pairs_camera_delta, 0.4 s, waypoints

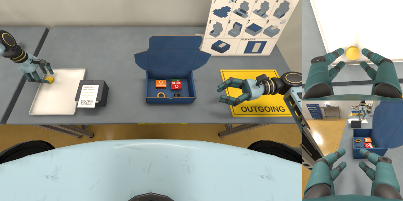R 301 -30 536, -94 14 31, 0 -91 41, 32, tips 19 -24 131, 19 24 131, -19 24 131, -19 -24 131. L -550 -125 661, 0 41 91, -8 91 -41, 40, tips 18 28 131, 19 -28 131, -19 -28 131, -19 28 131. Base. Head 0 66. Camera 1418, 0 -41 -91

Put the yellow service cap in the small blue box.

R: position x=+0 y=+0 z=+0 grip=-1 index index_x=+0 index_y=+0 index_z=+0 middle middle_x=+0 middle_y=+0 middle_z=+0 ring ring_x=+0 ring_y=+1 ring_z=+0 | L: position x=-1 y=+11 z=+25 rotation rx=+0.2 ry=-0.1 rz=+0.0 grip=-22 thumb thumb_x=+0 thumb_y=-12 thumb_z=+0 index index_x=+0 index_y=+11 index_z=+0 middle middle_x=+0 middle_y=+11 middle_z=+0 ring ring_x=+0 ring_y=-13 ring_z=+0 | base forward=+0 left=+0 turn_left=+0.0
